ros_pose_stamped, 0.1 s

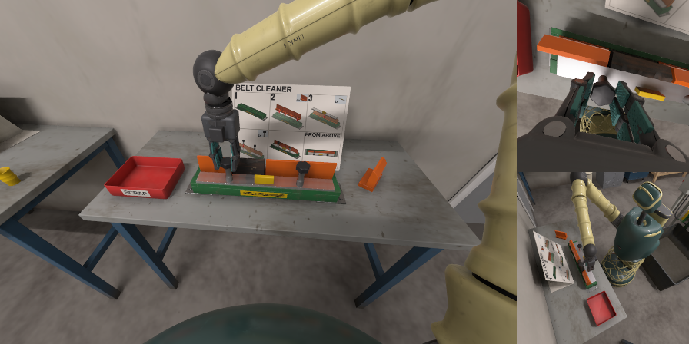R 576 39 941, 0 0 -100, -24 -97 0, 37. Camera 134 -9 1286, 74 -7 -67, -10 -99 0
pose: {position: {x: 0.5765, y: 0.0390, z: 0.9414}, orientation: {x: -0.993, y: 0.122, z: -0.001, w: 0.001}}
gripper: {position: 0.0374}

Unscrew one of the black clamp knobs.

pose: {position: {x: 0.5756, y: 0.0388, z: 0.9412}, orientation: {x: -0.996, y: 0.090, z: -0.001, w: 0.001}}
gripper: {position: 0.0278}
